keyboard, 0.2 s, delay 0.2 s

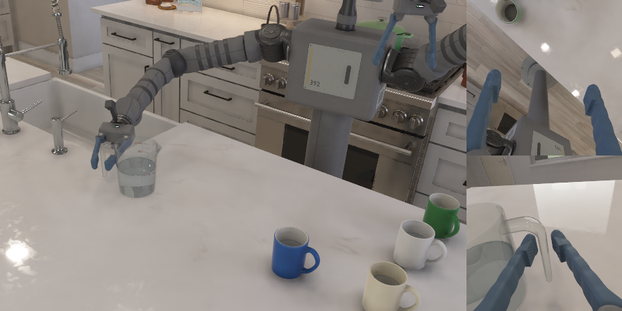R -325 705 1238, -12 21 -97, -99 0 12, 22. L 445 360 1219, -1 100 0, -100 -1 1, 124. Camera 789, 3 47 88, 100 -6 0

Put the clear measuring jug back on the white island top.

R> w1 x22
